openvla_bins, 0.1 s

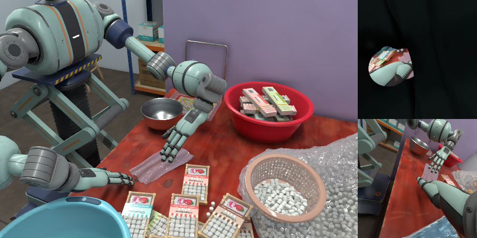R -223 214 715, -7 83 55, 73 -34 60, 28, tips 55 104 75, 26 141 101, 4 153 101, -17 145 97. L 23 84 904, 2 77 63, 72 -45 53, 28, tips 55 -104 75, 27 -140 101, 4 -153 102, -18 -145 97. Camera 575, 0 -83 -55

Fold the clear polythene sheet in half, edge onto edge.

128 129 129 128 128 128 74 128 128 128 128 128 128 128 128 128 128 128 128 128 129 129 128 128 128 74 128 128 128 128 128 128 128 128 128 128 128 128
